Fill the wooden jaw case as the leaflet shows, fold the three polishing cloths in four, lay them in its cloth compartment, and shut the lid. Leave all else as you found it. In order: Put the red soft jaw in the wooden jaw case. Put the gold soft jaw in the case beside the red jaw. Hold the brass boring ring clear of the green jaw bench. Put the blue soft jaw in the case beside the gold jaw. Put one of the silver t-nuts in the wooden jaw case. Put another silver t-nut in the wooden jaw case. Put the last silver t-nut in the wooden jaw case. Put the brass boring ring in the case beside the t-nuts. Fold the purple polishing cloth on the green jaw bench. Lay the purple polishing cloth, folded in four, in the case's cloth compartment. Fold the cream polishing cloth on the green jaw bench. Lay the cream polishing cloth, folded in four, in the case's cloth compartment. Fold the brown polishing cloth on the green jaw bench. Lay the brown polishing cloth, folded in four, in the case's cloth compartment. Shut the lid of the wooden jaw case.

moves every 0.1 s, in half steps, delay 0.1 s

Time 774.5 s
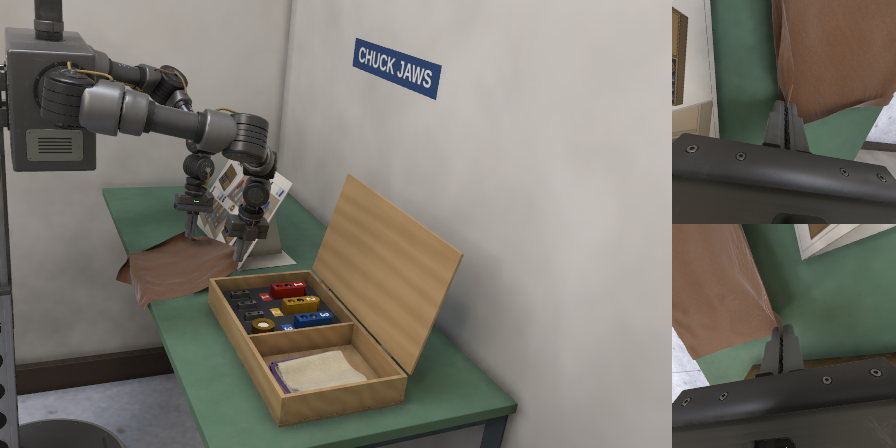C521 R456704690482598506590514542002e462602634 L412714745494598482410486459003e382608792

hold
R501500498
hold
hold
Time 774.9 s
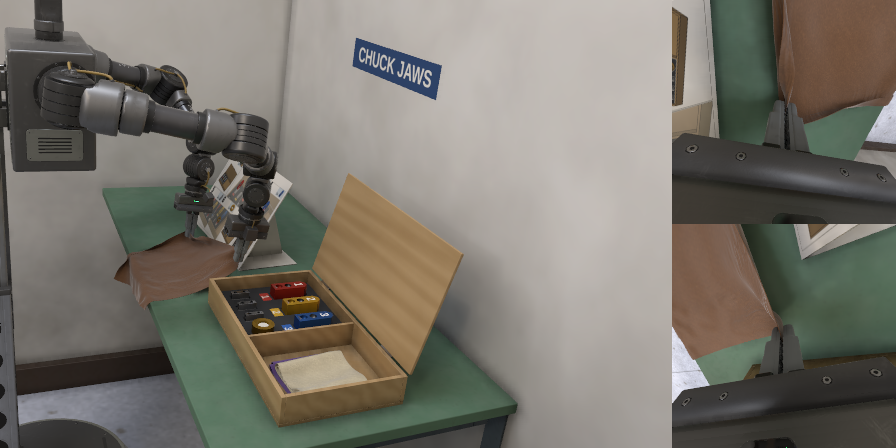C521 R457704690482598506590514542002e462602634 L412714745494598482410486459003e382608792

hold
hold
hold
hold
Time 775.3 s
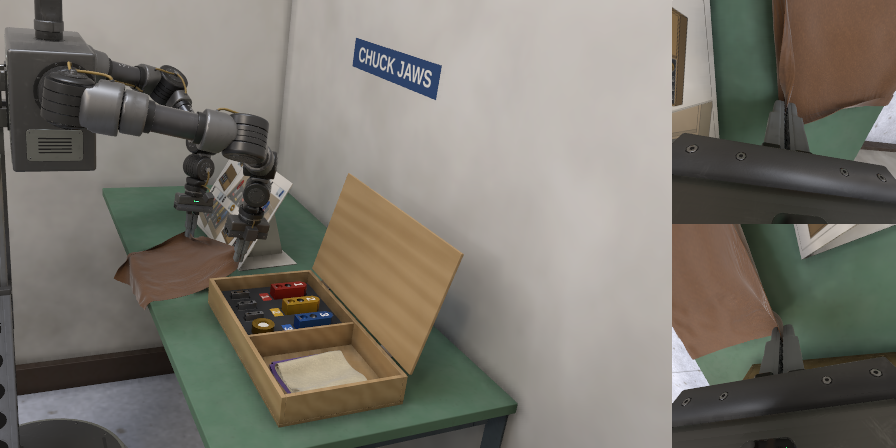C521 R457704689482598506590514542002e462602634 L412714745494598482410486459003e382608792

hold
hold
hold
hold
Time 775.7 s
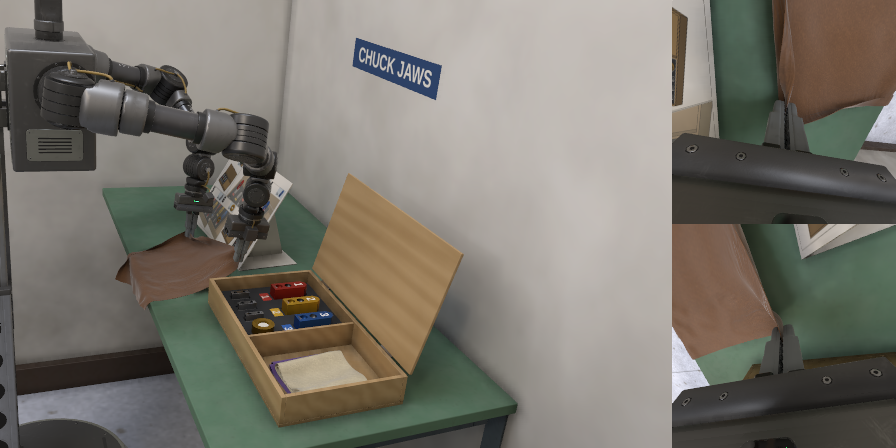C521 R457704689482598506590514542002e462602634 L412714745494598482410486459003e382608792

L502498501
R500498500 L505498504
R500496500502500501500 L509494504
R501494498 L512492507499500502500e507488498
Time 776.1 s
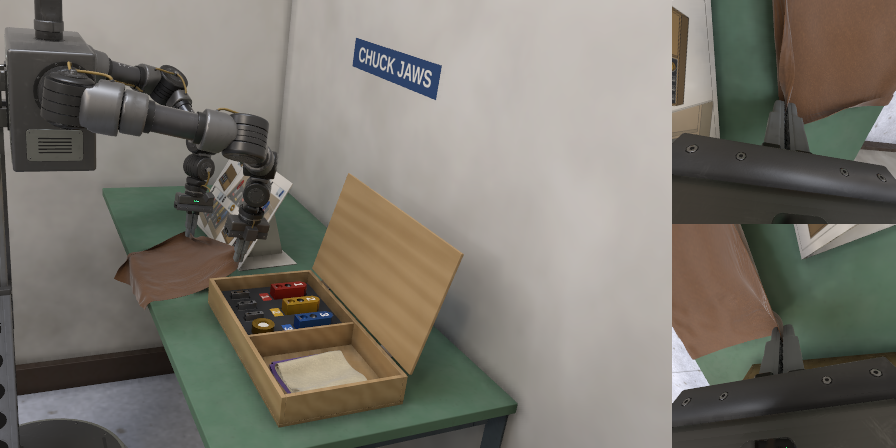C521 R457704689482598506590514542002e462602634 L412714745494598482410486459003e382608792

R500492497 L517488510e507484498
R500490497 L520488513e507486498
R500488500502502501500 L523486512498498499500e507488498
R500488500 L522488514497498500500
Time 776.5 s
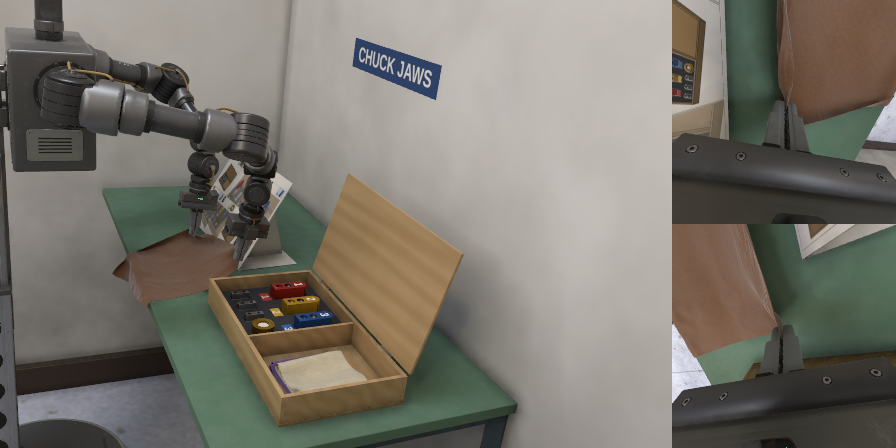C521 R457703689481598507590514542002e462601633 L415712747493598481410486459003e383606791

R501486498 L522486514
R500486497500500503500 L520486513
R500486497 L520484510
R500486497 L517482510499500502500
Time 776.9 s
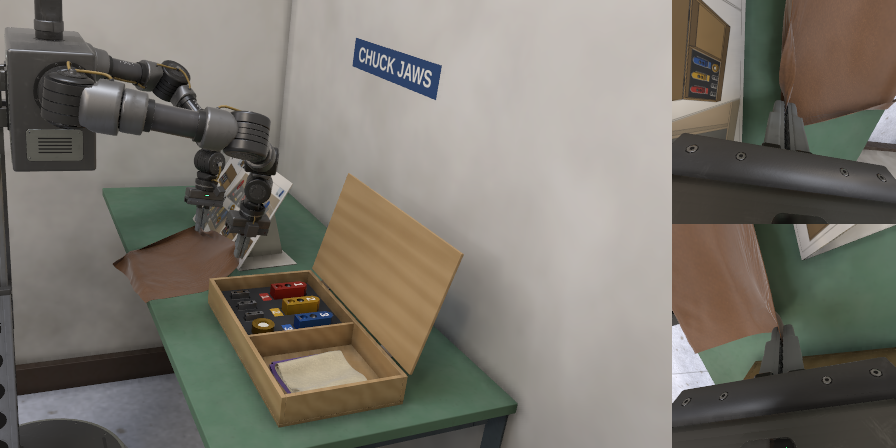C521 R457700689480598508590515541002e463600632 L419710749493598480410485458003e384604791

R501486498502500501500 L514480508
R501484498 L510478507
R500484500 L508478506
R500486500500500503500 L506478505498500499500
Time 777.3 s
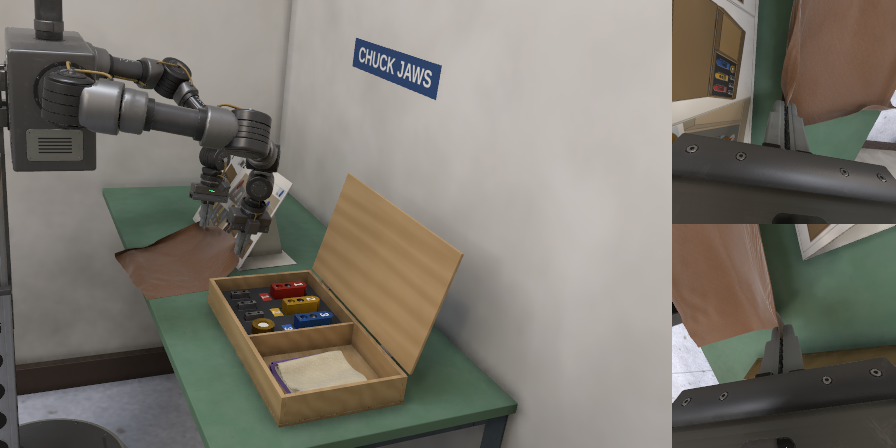C521 R457698689479597509590516542002e463598630 L422706751492597479410484458003e385601791

R500486500 L508476503
R501488498 L506476502497500500500
R500486500 L508476503
R500488497 L506478505
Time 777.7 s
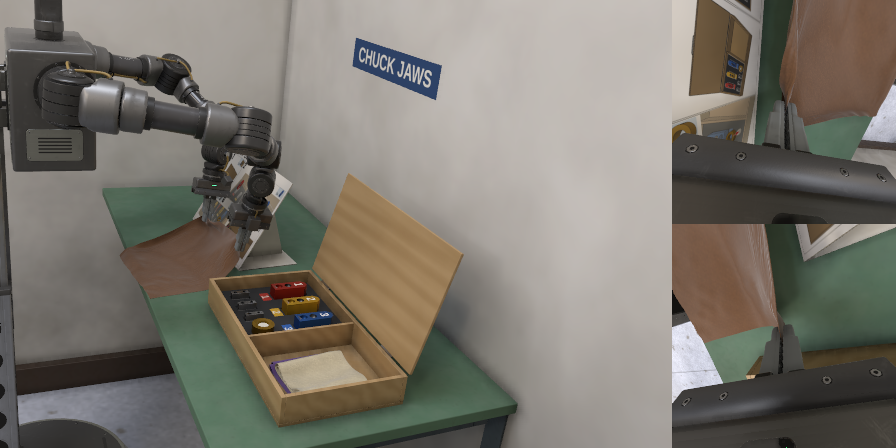C521 R457695689478597509589517542002e464597630 L424702751493597478410484459003e385598792

R498488499 L506476505
R500492497 L505476504499500502500
R500492500 L505480504
R501494498502502501500 L505482504
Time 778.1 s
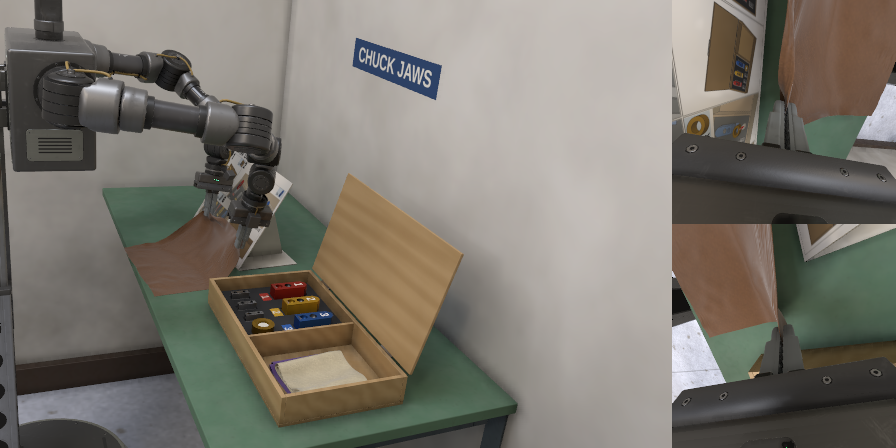C521 R457693688478597509589517542002e464595629 L425697752492597477410483459003e385596792

L503488502
R500498500 L503490502
hold
hold
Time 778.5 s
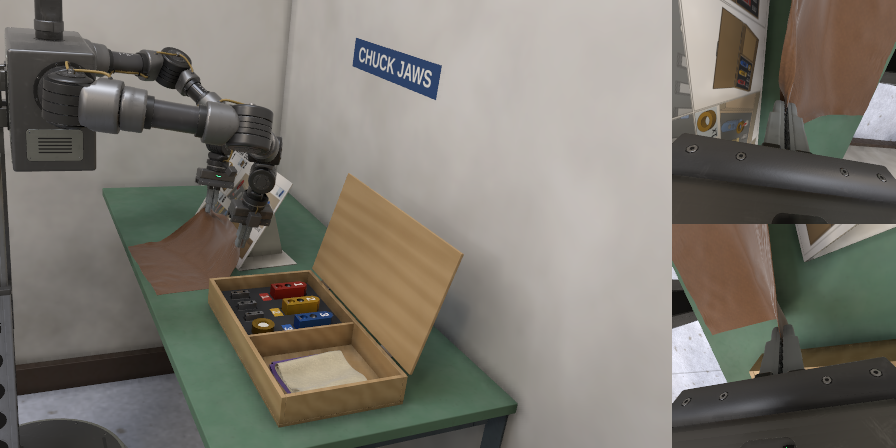C521 R457692688477597510590517541002e464595628 L425695753492597477411483459003e385594792

hold
hold
hold
R497498498 L495500496
R491498496500500497500 L491500496500500497500
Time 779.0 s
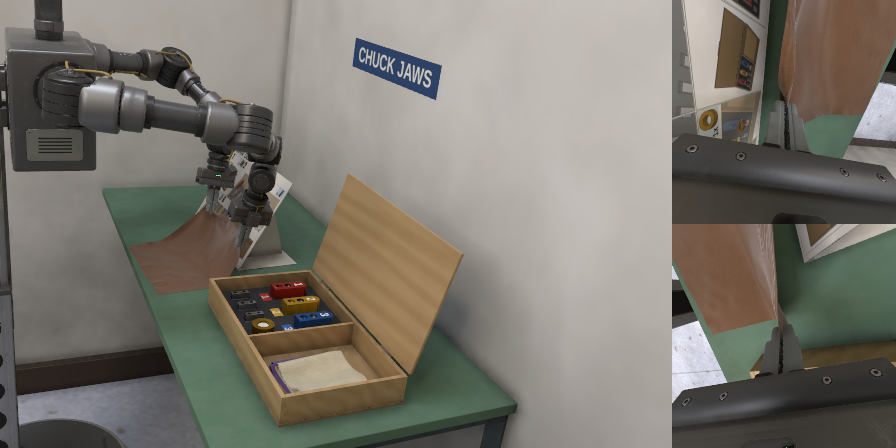C521 R457692689477597510590517541002e464595628 L426695753492597477411483459003e385594792

R483498492502500494500 L485500494501500496500
R477500490503498492500 L479500492503500492500
R471498488504498491500e506494479 L471500488504500491500
R466498485506500489500e506494479 L468500486504500491500
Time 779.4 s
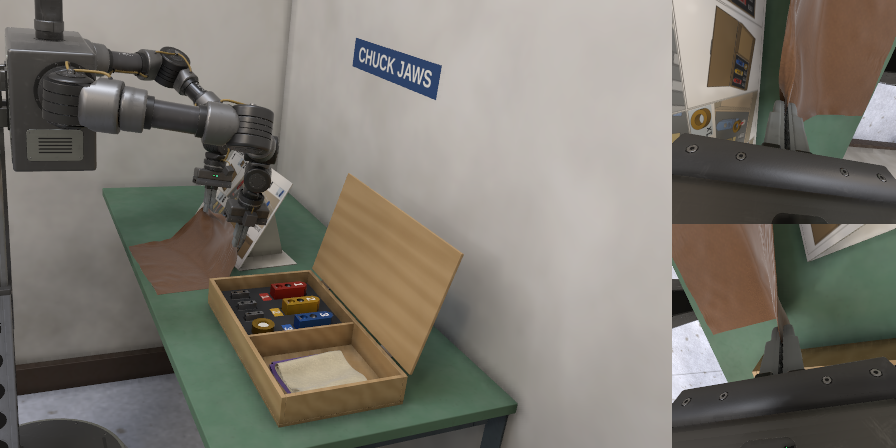C521 R454692687481598511590513542002e465595625 L423695752495597478410486459003e382594795

R464498485506500489500 L467500488504498491500
R462500484506500489500 L465500487504500491500
R464502485504500488500 L464502485504500491500
R464502485504500488500 L464500485504500491500
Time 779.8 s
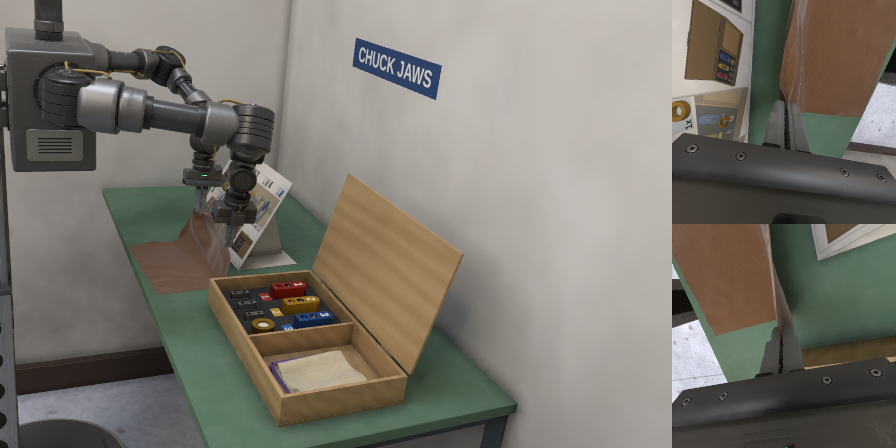C521 R448692685487598513591506542002e465594622 L417695750500598481410492458003e378594798

R464504485504500488500 L465502487503500490500
R465508484504500491500 L465504487503500490500
R465510484504500491500 L465506487504500491500
R465512484504500491500 L466508485504500491500
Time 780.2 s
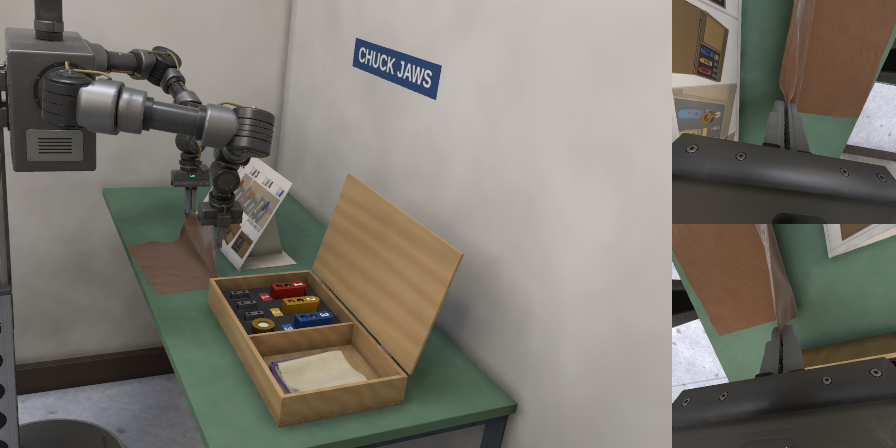C521 R442693682494599516591498542002e466595621 L411695747506598483409499458003e374596801

R466514482504500491500 L466512485504500491500
R466514482503500492500 L466514485504500491500
R465514484503500492500 L466512485504500491500
R466514485503500492500 L466512485503500492500
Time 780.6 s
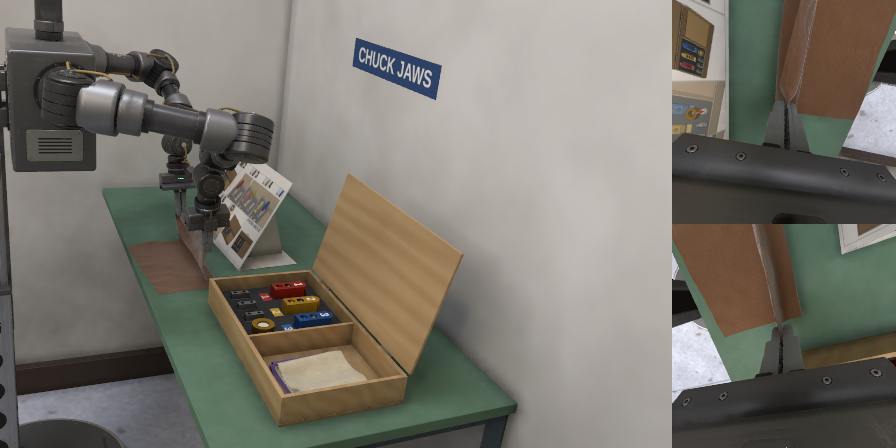C521 R435695679500598519591492542002e465599620 L404697744512598486409506458003e372598802

R468516483503500492500 L466514485503500492500
R469518484503498492500 L469514484503500492500
R471520486503498492500 L471516486503500492500e499518494
R472522487503500492500 L472516487503500492500e499518494
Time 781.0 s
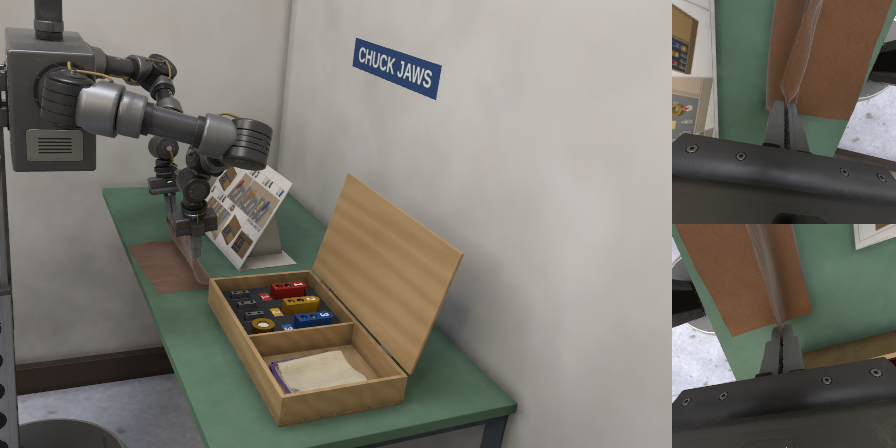C521 R429698676504598521590487542002e464603621 L398700742517598489410511458003e371603802

R475524486 L472520487503500492500e498522496
R477524488504500495500 L472522487502500494500e492532494
R477524488504500495500 L476522489504500495500e492534497
R477524488502500494500 L477522490504500495500e491534496
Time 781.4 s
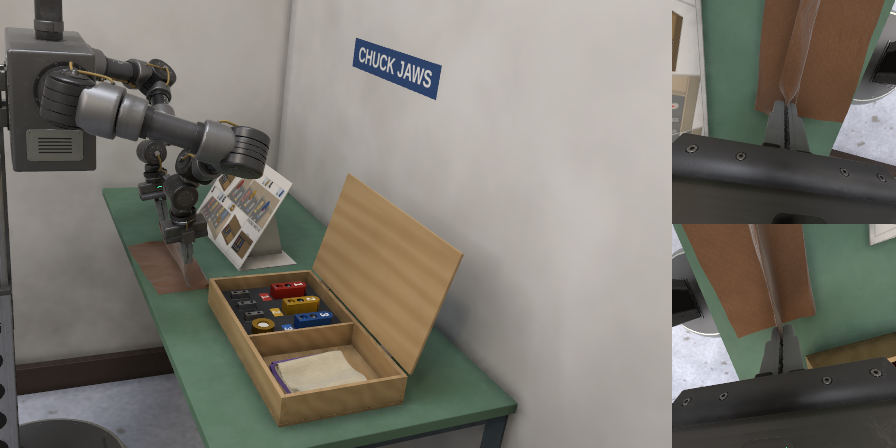C521 R424702674508597522589483542002e463608622 L393703739522597491410516458003e370607802

R477524488502500494500 L478522489503500492500e491532496
R478524489502500494500 L477524490e485532496
R478524489504500495500 L477522490502500494500
R482522491502500497500 L479522492504500495500
